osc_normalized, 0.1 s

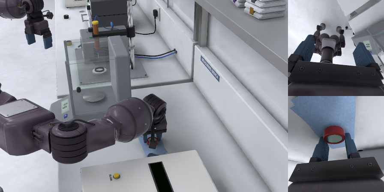R 533 -637 25, 25 23 -94, -68 73 0, 40. L 609 -18 248, 0 0 -100, 0 -100 0, 94. Camera -425 -1256 847, 72 49 -49, 55 -84 -3

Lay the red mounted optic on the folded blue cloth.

[0.000, 0.000, -0.013, 0.000, 0.000, 0.000, 0.37, 0.000, 0.000, 0.000, 0.000, 0.000, 0.000, -1.00]
